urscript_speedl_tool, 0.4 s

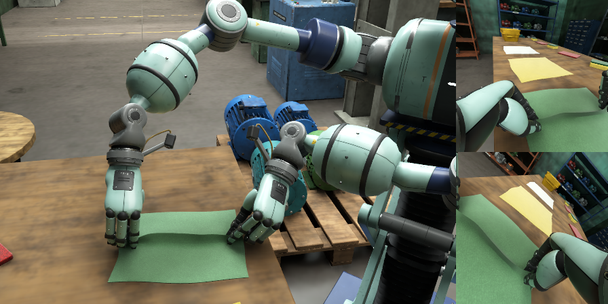R -179 505 606, -11 99 -3, 13 -2 -99, 0, tips 15 37 125, 22 51 126, 3 48 125, -12 47 122. L 13 508 620, -61 79 -5, -9 0 100, 0, tips 18 -38 125, 19 -52 126, 7 -44 68, -10 -40 60. Camera 521, 0 47 88, 100 0 0

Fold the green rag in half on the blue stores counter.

speedl(in_tool([-0.008, 0.002, -0.060, 0.00, 0.00, 0.05]), a=5) # right
rq_move(255) # right
set_thumb([0.000, 0.000, 0.000]) # right
set_index([0.000, 0.000, 0.000]) # right
set_middle([0.000, 0.000, 0.000]) # right
set_ring([0.000, 0.000, 0.000]) # right
speedl(in_tool([0.037, -0.001, -0.047, 0.00, 0.00, 0.00]), a=5) # left
rq_move(255) # left
set_thumb([-0.001, 0.004, 0.001]) # left
set_index([-0.002, -0.005, 0.001]) # left
set_middle([0.000, 0.000, -0.007]) # left
set_ring([0.000, -0.003, -0.005]) # left
